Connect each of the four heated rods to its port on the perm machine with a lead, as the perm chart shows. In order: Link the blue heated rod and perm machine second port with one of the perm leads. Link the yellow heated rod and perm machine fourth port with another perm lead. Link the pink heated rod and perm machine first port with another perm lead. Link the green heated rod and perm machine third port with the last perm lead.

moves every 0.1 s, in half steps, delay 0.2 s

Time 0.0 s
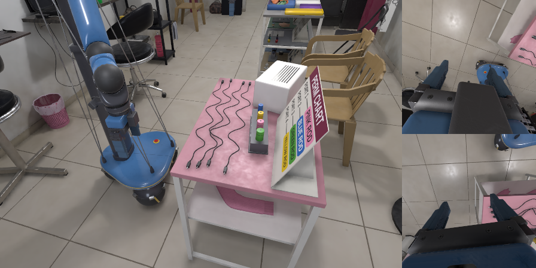C539 R436627395500600500516500599094e404580467 L547599672500600500484500401094e473553645

hold
B502498498
B506491494
B512482489
L502498492 B518474483
B523467478
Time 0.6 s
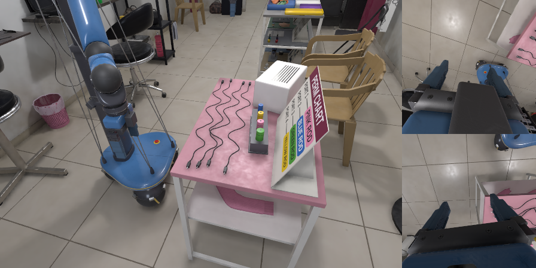C539 R435626392500600500518500598094e404580465 L549599668500600499482499402094e474553642

B527462475
B529459473
B529458472
B528459473
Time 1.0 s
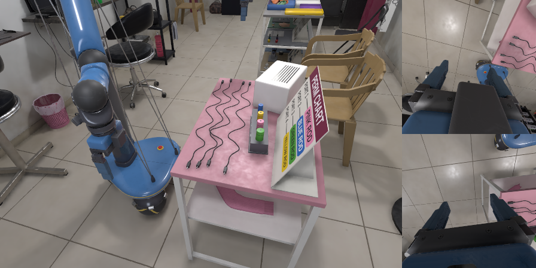C539 R431627370500600500525500597094e404580448 L564599637500600500476500403094e486553620

B526462475
B522467478
B518474482
B514481487
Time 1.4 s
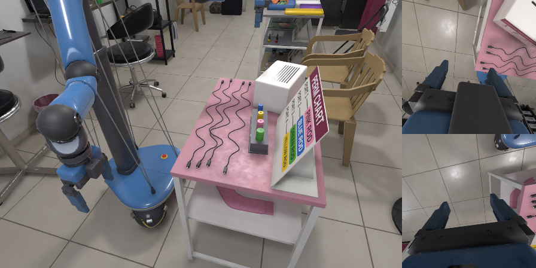C539 R423627346500600500532500595094e403580425 L577599601500600500468500405094e499553590

B508490492
hold
hold
hold
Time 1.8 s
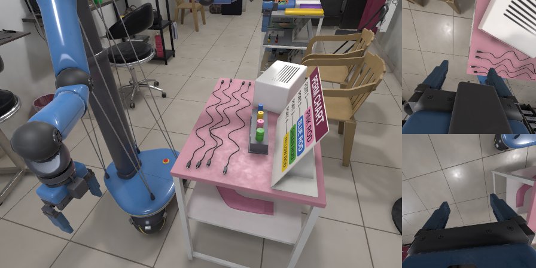C539 R419628336500600501536499593094e402580414 L582599585500600501464500407094e504553575

hold
hold
R500504494
hold
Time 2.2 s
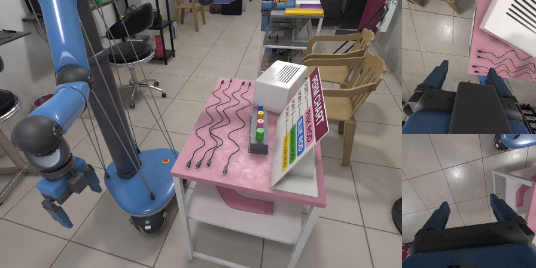C539 R419627338500600500536500593094e401580415 L582599588500600500465500406094e504553575

hold
hold
hold
R500508500e500508500 L500508500e500508500
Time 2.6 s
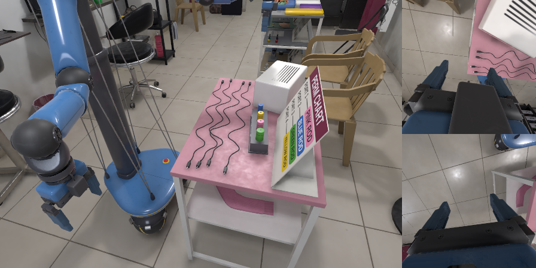C539 R419627337500600500536500593094e401580414 L582599586500600500464500407094e504553575

R500526497e500524500 L500524497e500524500
R500540497e500538500 L500538497e500538500
R500548500e499542501 L500548500e500544500
R501548501e500542503 L500550500e500542500
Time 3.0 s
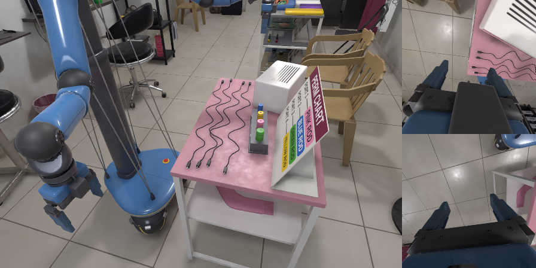C539 R419631337500600500536500593094e401582415 L582603587500600500465500406094e504556575

R500542503e500540500 L499544501e500540500
R499536501e500538500 L499536501e500540500
R497530500e500538500 L499528501e500538500
R499516499e500530497 L500514500e503528500
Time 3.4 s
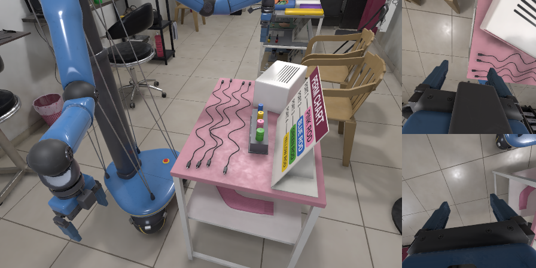C539 R419640337500600500536500593094e401591415 L582613587500600500465500407094e504565575

R500504500
L500500500
hold
hold
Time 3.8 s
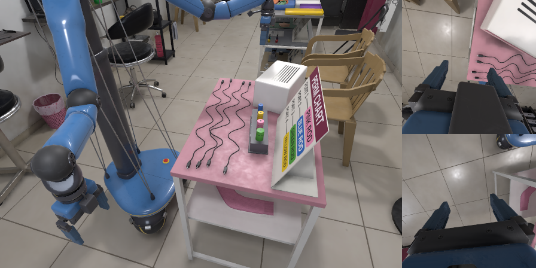C539 R419644337500600500536500593094e401598414 L582616587500600500465500407094e504571575

R508498506500502500500 L496502498500498500500
R516498512499506499495 L495504497501494499495
R527496521496510498500 L493506493502488496500
R538492530496516498490 L489508491502484496490
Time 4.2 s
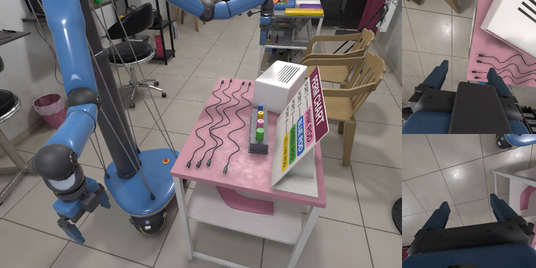C539 R420644338500600500537500593094e402598415 L582617587500600500466500406094e504571575

R553490541495520497500 L485512489503478495500
R564492547493524495494 L481514488503474492494
R568492552492528497500 L479518486503472492500
R569492553492528497494 L479520486505472493494
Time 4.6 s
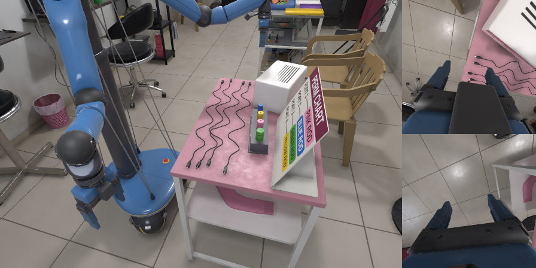C539 R430643346502600496549503587078e404601421 L579619584504600502480503402078e500577573

R571494552493528495500 L481522488505472493500
R570494550493528495494 L482524486503470492494
R567496550493528495500 L482522486503470492500
R567496547492528494494 L482522489503470492494
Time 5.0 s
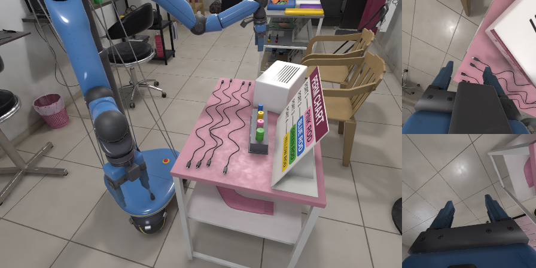C539 R446641358503599489567507574066e407605431 L575624581509599507502507400066e493585570

R566496546492528494500 L485524489503470492500
R564496547492528497494 L486524491505470493494
R561496544492528497500 L486524491505472493500
R560498543493528495494 L489526491503472492494
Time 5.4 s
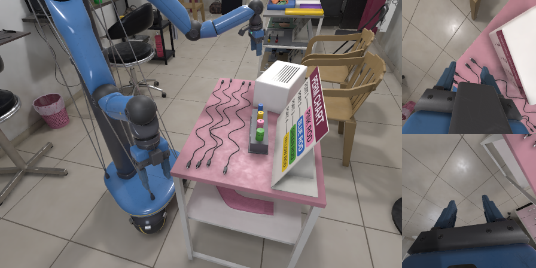C539 R459640367503598482580508559060e410606438 L572628579513598512523508403060e487591567

R560500543493528495500 L490526492503470492500
R560500543493528495494 L490526492503470492494
R559498541493526495500 L493526493503472492500
R556498541493526495494 L493528493505472493494
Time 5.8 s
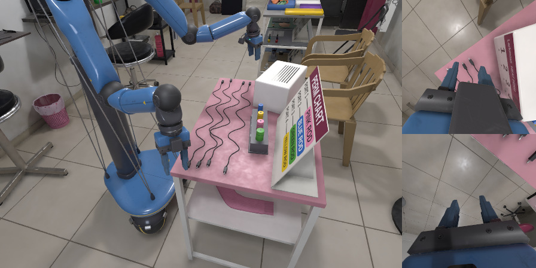C539 R475640379501597475593509537042e415606442 L569635577516597519548509413042e482595565

R555502540493526495500 L492530494505472493500
R553508538492526497493 L495530494503472492493
R553514535492526497500 L495532494503472492500
R552522537493524495500 L493532495503472492500
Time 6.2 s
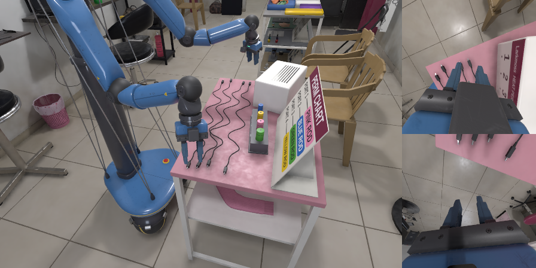C539 R487640388498595470598508517030e421605444 L567641575516595526567508426030e479597562

R552528537493524495500 L493534495503472492500
R551534535493524495500 L495534494503472492500
R546540534493524495500 L496534496505472493500
R545544532493524495503 L496536496505472493503
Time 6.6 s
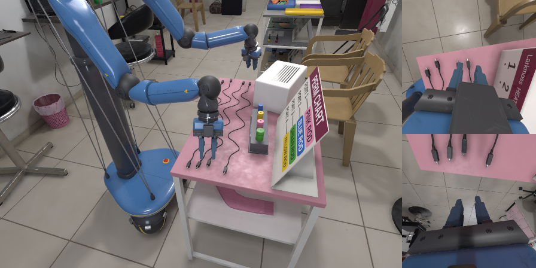C539 R499646396494593465600506497029e428602446 L566649574516593532582505443029e477598561

R544544531493522495500 L497534497503474492500
R538540528495520497500 L496530498502478493500
R530534521496516496500 L497524500503482495500
R523526517496512496496 L499520499502486496503
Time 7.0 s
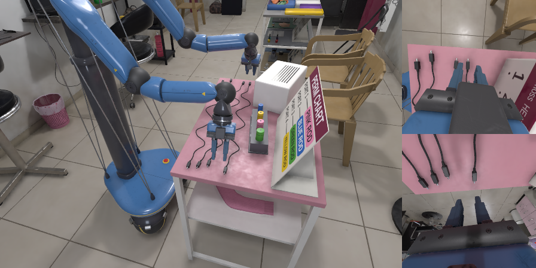C539 R509656403489591461598502478031e438598448 L565657573514592538592502461029e478598559

R515516511499508499500 L499514499500490497496
R508508506499506499500 L499506499501494499500
R504504502499502499506 L499502499
R499502501500500500500
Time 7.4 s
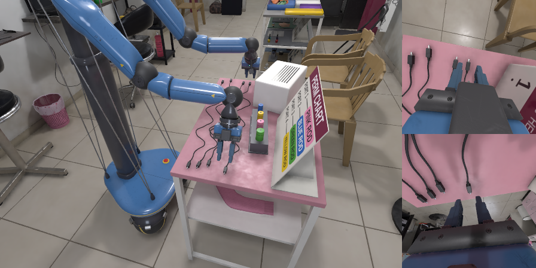C539 R514661406487591460595500470028e445593449 L565661573512591540596500471028e479597558

hold
hold
R500500500
hold
hold
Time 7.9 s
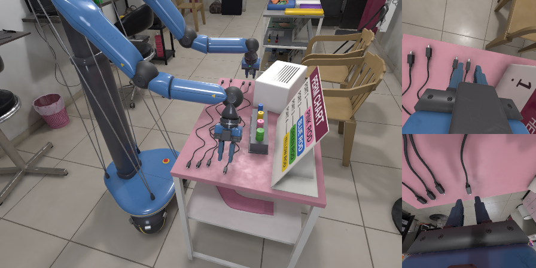C539 R514661406487591460595500469028e445592449 L565661573512591541596500471028e479597558

hold
hold
R500498500
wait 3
R499504499 L500504500
R499510499 L500508500
R500516500 L500516500
R500522500 L499524499499498499500
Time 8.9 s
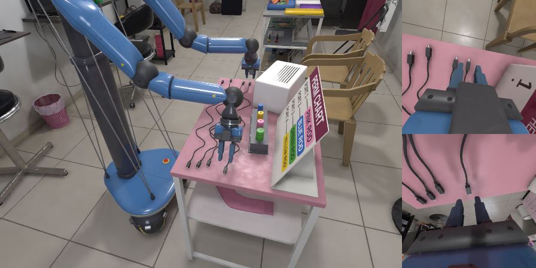C539 R514662406487591460595500469028e445592449 L565662573512591541596500471028e479597558

R501528499 L499530499
R503532497 L500532500
R501530499 L500528500
R501524499 L499524499
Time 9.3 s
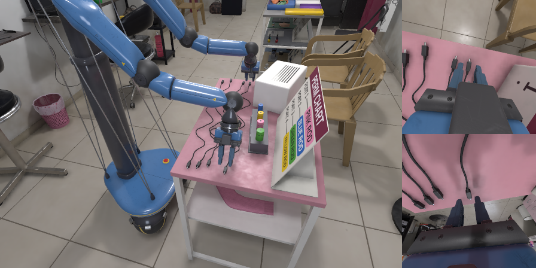C539 R514667406487591460595500469028e447591448 L565667573512591540596499472028e480596558

R500514500 L499514499
R500508500 L500508500
hold
hold
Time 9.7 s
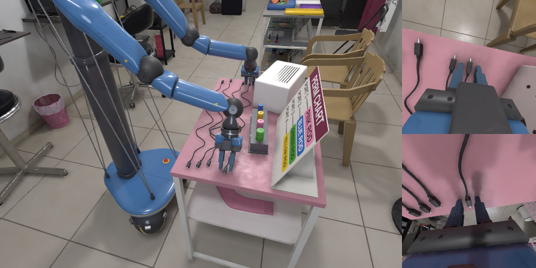C539 R514672406487591460595500469028e451588447 L565672573512591540596500472028e482595558

R500500500500500500472 L499498499500500500472
hold
L500500500
hold
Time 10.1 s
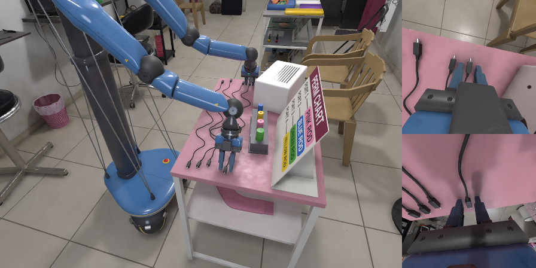C539 R514673406487591460595500469028e451587447 L565673573512591540596499472028e482595558

hold
hold
hold
hold
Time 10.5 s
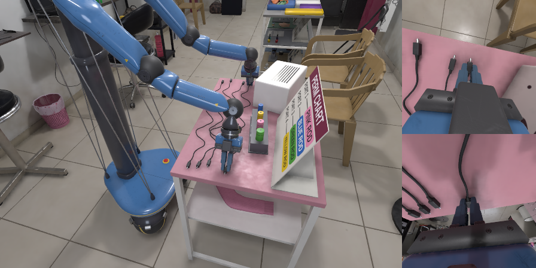C539 R514673406487591460595500469011e451587447 L565673573512591540596499472011e482595557

R499494501501500499500 L500496500500502500500
R500488503 L500492500500504500500
R503478506504502499500 L499486499500508500500
R507472510506502497500 L500482497500512500500
R506466513507502496500 L502478496500514500500
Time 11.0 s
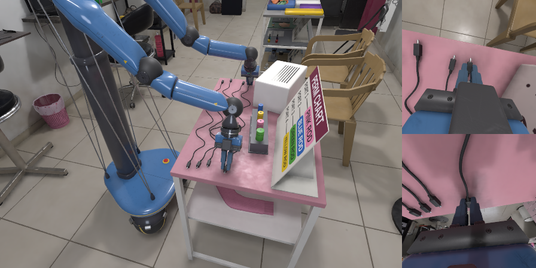C539 R515671406488591461595500469011e450589448 L565672573513591540595499470011e481595558

R508462517509504495500 L502476496500516500500
R509462522510504493500 L503478497500520500500
R510464526512504492500 L503482497500522500500
R511466528513504491500 L502484496500522500500
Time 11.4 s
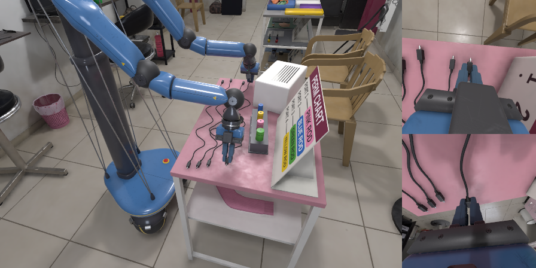C539 R516663410490594467594498467011e447591448 L566667572518591538591499458011e477598558

R514468530516504491500 L502486496500524500500
R514468533518506490500 L503488495500524500500
R516468536519508488500 L503490495500526500500
R516470539521506487500 L505488493500528500500
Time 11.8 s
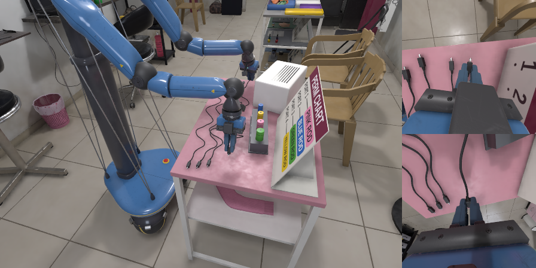C539 R519656416496597478593495463011e444593449 L566663571525591534582499443011e473600559

R516470542522506486500 L505488493500528500500
R516474545522508486500 L503490495500528500500
R519476545522508486500 L502490493501528499500
R519476545523508484500 L502490493500528500500
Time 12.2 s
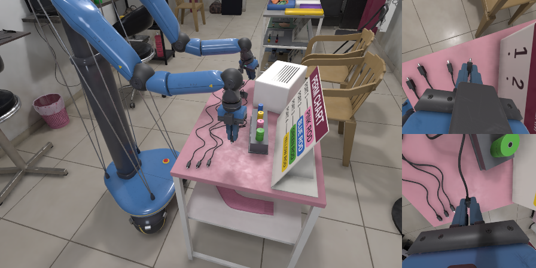C539 R523649425506600493590492457011e442595449 L567661569531591528568500426011e470602560

R519478545525508483500 L503492492500530500500
R520480546525508483500 L503492492500530500500
R520482546523508484500 L503494492500530500500
R519484545523506484500 L503496492500530500500
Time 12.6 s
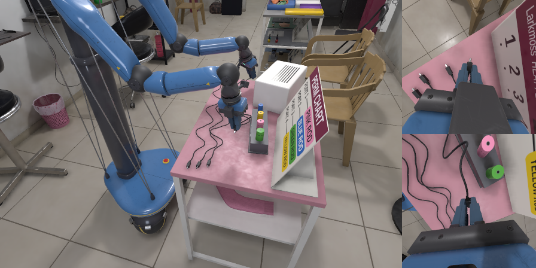C539 R527644436518598510586489450011e440596450 L568659567537591521549500413011e467604561

R520486544525506483500 L503496492500530500500
R522486545525508483500 L503496492500530500500
R523488544523508484500 L502496490500530500500
R525490545523508484500 L502498490500530500500
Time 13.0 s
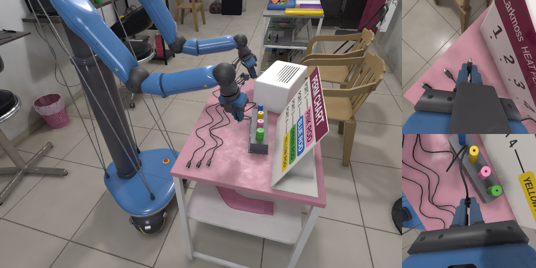C539 R532640446531591527582489443011e438598450 L569658566540591512527500404011e465605562

R526490547523508484500 L503500492500530500500
R527492548522506486500 L503500492500528500500
R529492550522506486500 L502498490499528499500
R527492548521508484500 L502500490500528500500
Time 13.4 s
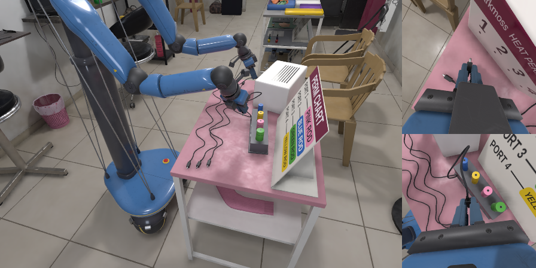C539 R538638456543581540577491436011e435599451 L569658563542591502504500400011e464605563

R529492544519508485500 L502502490500526500500
R529492544519506485500 L503502489499526501500
R530490543519506485500 L505504488499526501500
R531492537519506488500 L505504488500526500500
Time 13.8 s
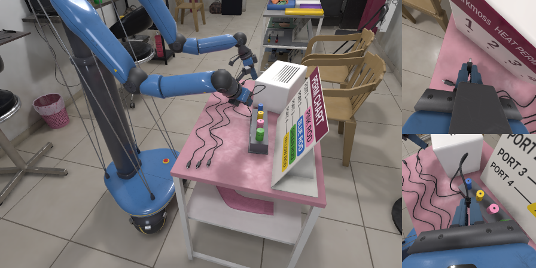C539 R544637467554569549572493431011e434600453 L570658561542591493483500401011e465604564

R531492534518506490500 L503506489500526500500
R530494530516504488500 L503504489500526500500
R531496523515504489500 L503504489500526500500
R530504516513506491500 L505506490500524500500
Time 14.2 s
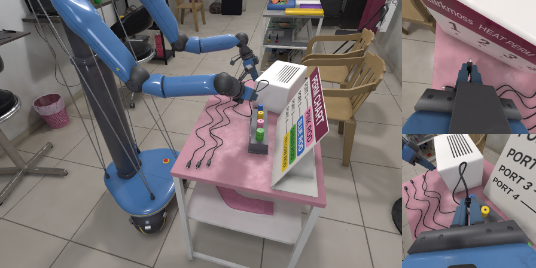C539 R551635475561556555569497427011e436600455 L571660558539591484463500407011e468603565

R528512513512504492500 L505506490500522500500
R525516510509502492500 L503504492500518500500
R520514504507502493500 L502504493500514500500
R513510502504502496500 L502504496500510500500
